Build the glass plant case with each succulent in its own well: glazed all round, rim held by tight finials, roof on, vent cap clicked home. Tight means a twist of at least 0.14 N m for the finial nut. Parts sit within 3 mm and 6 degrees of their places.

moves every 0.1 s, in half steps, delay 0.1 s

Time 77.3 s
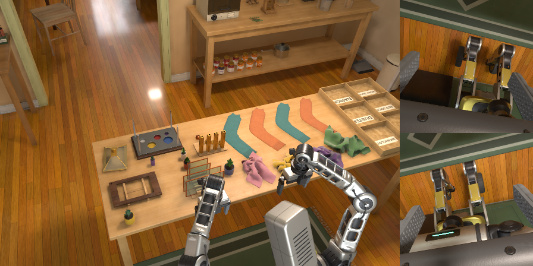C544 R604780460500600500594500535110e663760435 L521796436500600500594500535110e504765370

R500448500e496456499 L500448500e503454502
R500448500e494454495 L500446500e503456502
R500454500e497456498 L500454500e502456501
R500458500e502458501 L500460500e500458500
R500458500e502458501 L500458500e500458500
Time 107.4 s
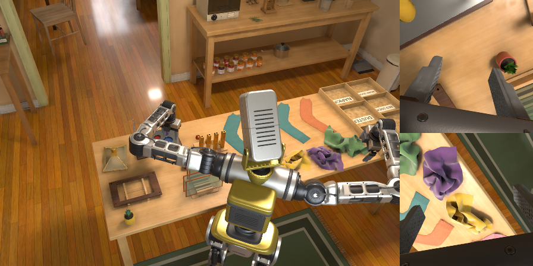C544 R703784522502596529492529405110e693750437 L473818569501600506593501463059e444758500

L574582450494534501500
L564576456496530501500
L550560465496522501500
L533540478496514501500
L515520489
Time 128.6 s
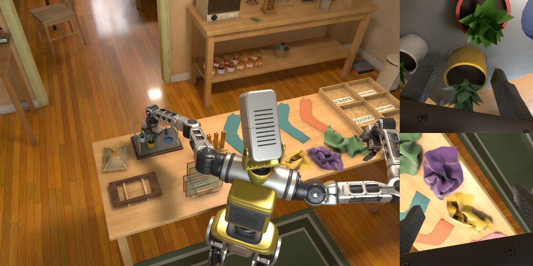C544 R703783522502596529491529405110e693750437 L441851591492598482590500457065e499786553

hold
R484500507 L500484500
R461504519 L500462500
R434506532 L500442500
R414504544 L500428500
R400500549e491460545 L491418502504492499500
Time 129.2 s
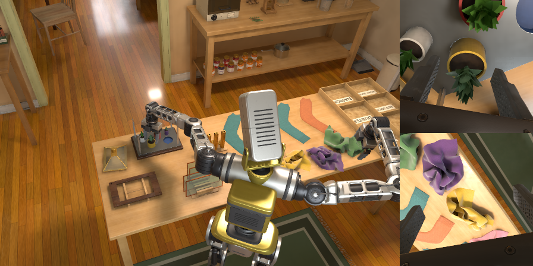C544 R695784526502596529491529405110e693748440 L441844591492598482590500457065e501783555

R396500550e487454553 L479414504511484496500
R398498549e485456556 L464416507522472492500
R401500547e479460561 L453418511531462490500
R416500540e479466553 L447418512535456491500
R439498530 L445420511534456493500
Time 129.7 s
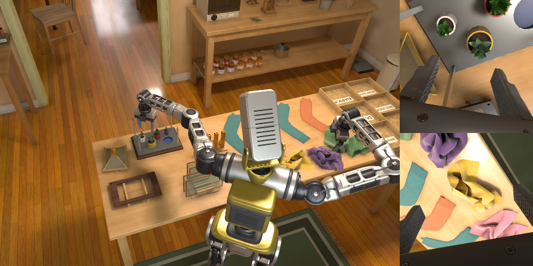C544 R668784539502596529491529405110e689737454 L434822592498600496597501475065e496769555

R466498518 L453432509529464496500
L466450507523474499500
L480472506514486501500
L491490502506494501500
R500500500
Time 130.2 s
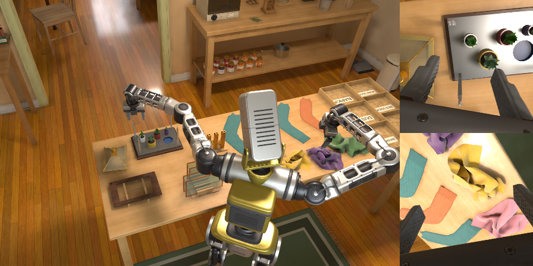C544 R660784543502596529491529405110e686734460 L424807594500598519600500503065e489759553

hold
hold
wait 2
R502502500
hold
R500502500
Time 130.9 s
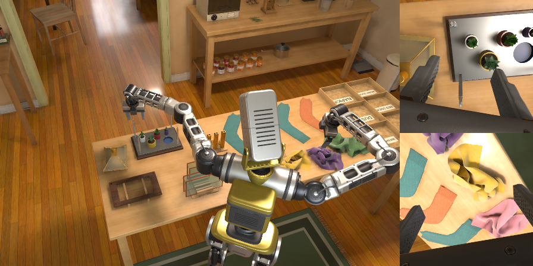C544 R660784543502596529492529405110e686734460 L423806594499598520600500504065e489759553

hold
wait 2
B497500496
B492500491
R500500498 B486500486
B480500480
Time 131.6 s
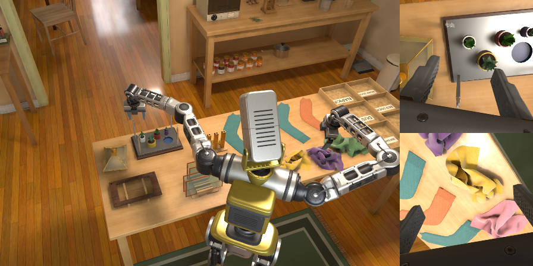C544 R660784540502596529490529405110e686734458 L425806595499598520600500502065e489759552

R501496496 L500496500 B475501475
B470501469
L500498500 B465501464
B461501459
L502498500 B457502455
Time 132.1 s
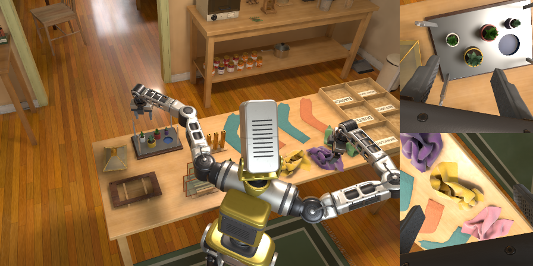C544 R663784518505596529481529406110e681734432 L434806595501598520600500493065e494759546

B452502451
R500500500 B448503446
B444503442
R500500498 B440503438
L500500500 B437504435
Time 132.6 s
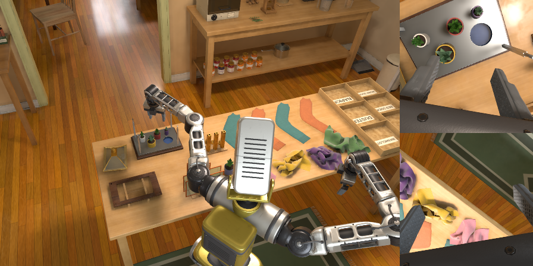C544 R662784469511596527462529412110e663734387 L454806593505598519596500472065e502759534

R500498498 B435504432
B432505429
B430505427
L500500500 B428505425
B426505423
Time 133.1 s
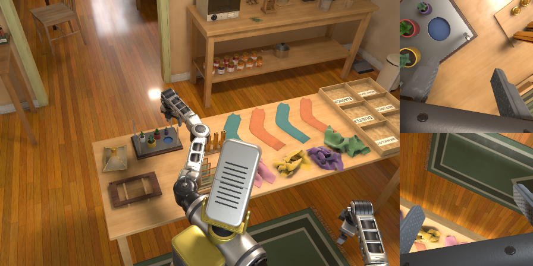C544 R646784411517596524440529425110e627734333 L478806585510598517586500448065e508759516

B425505422
B424505421
B424505421
B424506421
B424506421
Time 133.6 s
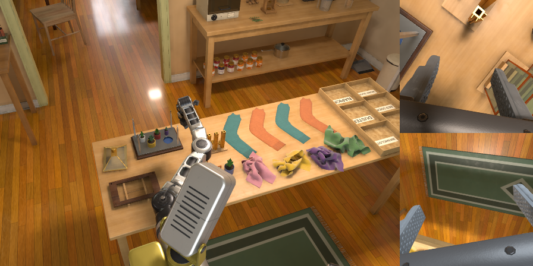C544 R612784353523596518421529446110e571734284 L501806568515598513567500426065e510759494

R498500501 B425506422
B426505423
B428505425
B430504427
B432504429
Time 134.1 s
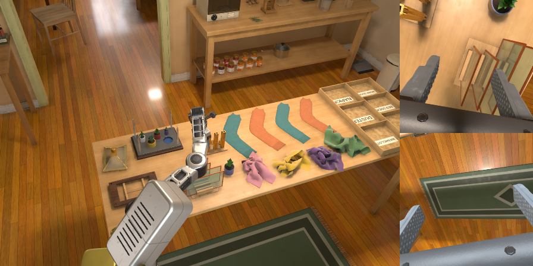C544 R563784309528596510409529470110e504734254 L517806547518598509543500410065e505759472

B434504432
B437504435
B440504438
B444503441
B448502446
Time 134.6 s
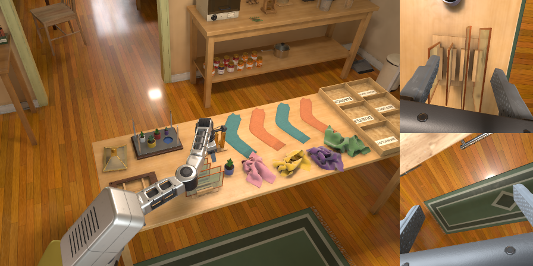C544 R513784284529596503405529493110e441734244 L526806525520598504520500402065e496759456

R502500501 L499500502 B452502450
B456502454
R501500502 B461502459
B466501464
B470501469
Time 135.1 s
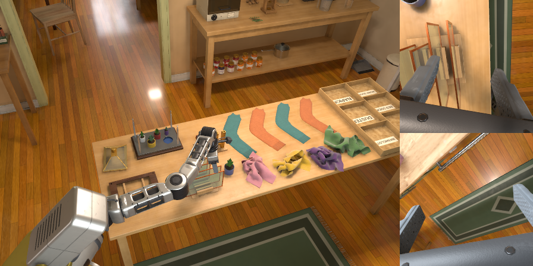C544 R475784273529596498405529509110e395734247 L529806509520598501503500400065e487759445

L500502500 B475500475
R502500500 B480500480
B486500485
R504504501 L500504502 B492500491
L500504502 B496500496
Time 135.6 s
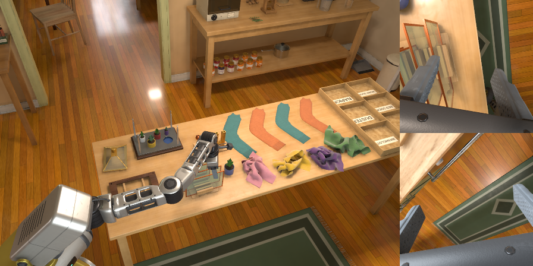C544 R457784271529596496406529517110e373734252 L529806502520598499495500400065e482759441

B497500498
B495500496
B491500493
B486500490
B481500487
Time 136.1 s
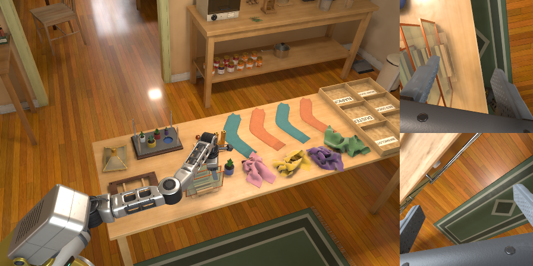C544 R453784271529596495406529519110e368734253 L529806501520598499493500400065e480759440

B477500484
B473501480
B469501478
R498496500 L500496498 B466501475
B462501473
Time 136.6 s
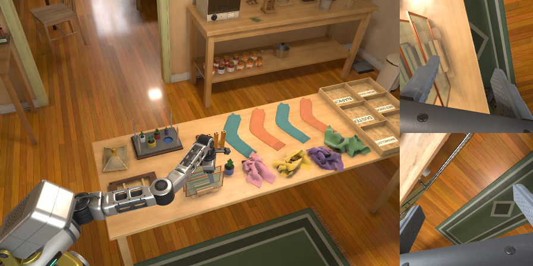C544 R433784272528596493408529525110e349734259 L525806496520598497486500401065e473759439

B459501470
B455501467
L500500502 B452501465
B449502463
L500500500 B446502461
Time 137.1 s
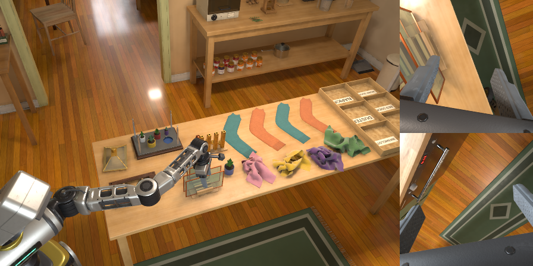C544 R399784277528596490411529536110e316734274 L517806488519598495475500403065e460759438

B442502458
B439502456
B437503454
B435503453
B433503451
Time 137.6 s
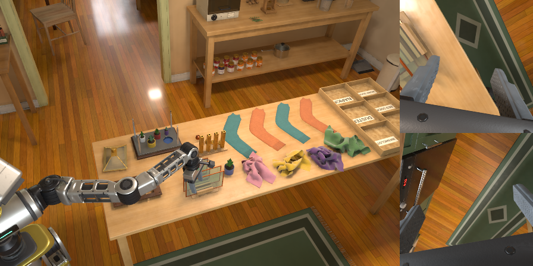C544 R356784290526596486418529550110e274734300 L506806480518598492460500409065e442759439

B431503450
R498500501 B429504448
B427504447
B426504446
B425503446
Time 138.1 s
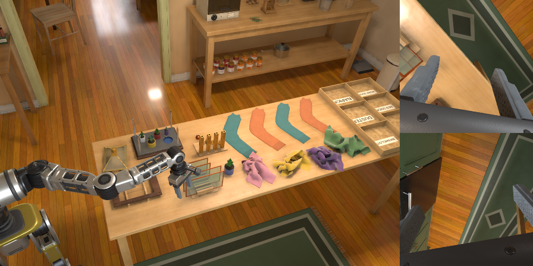C544 R307784315522596481429529564110e230734339 L491806472516598489443500418065e421759445

B424504445
B423504444
B423504444
B423504444
B422504443
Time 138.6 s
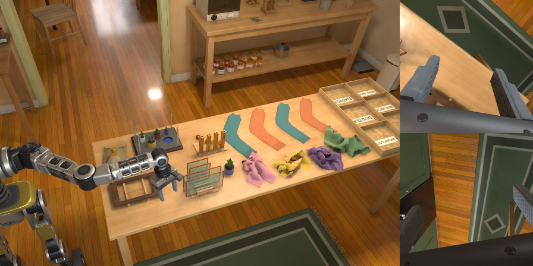C544 R262784351518596477444529577110e191734390 L474806467514598486427500431065e399759455

B422504443
L500500500 B423504444
B424504445
B425504445
B426503446
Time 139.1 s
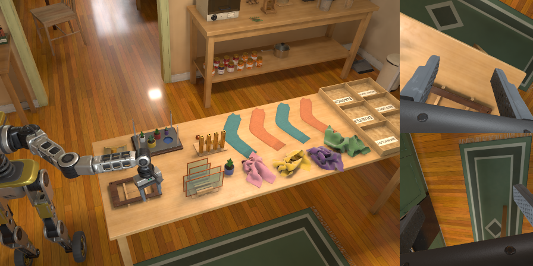C544 R224784396513596474461529587110e163734450 L456806466511598483415500448065e380759469

B427503447
B428503448
B430504449
B432503450
B434503452
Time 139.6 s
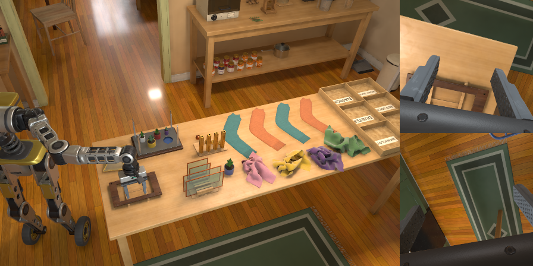C544 R198784445508596472479529593110e148734509 L439806468507598481406500465065e365759486

B436503454
L502500501 B439503456
B442502458
B445502460
B448502462
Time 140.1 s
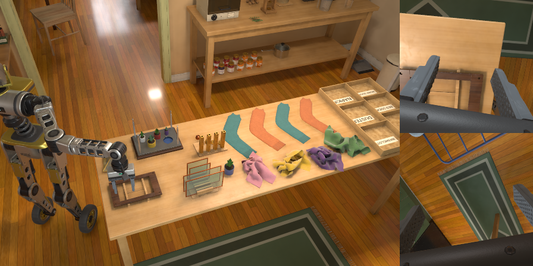C544 R184784489503596471494529595110e145734563 L425806473504598480402500481065e355759503

B451501464
B454501466
R501500498 B457501469
B461501472
L502502500 B464501474
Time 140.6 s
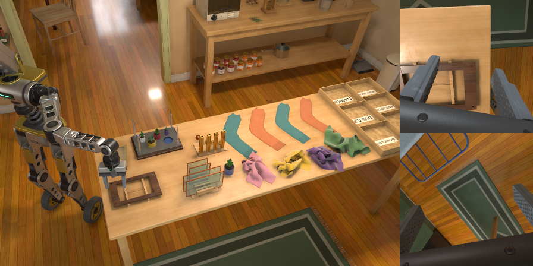C544 R178784524499596471506529595110e149734603 L415806478501598480400500494065e350759517

B468501477
B472500480
B477500483
R500504498 L500504500 B481500485
B485500489
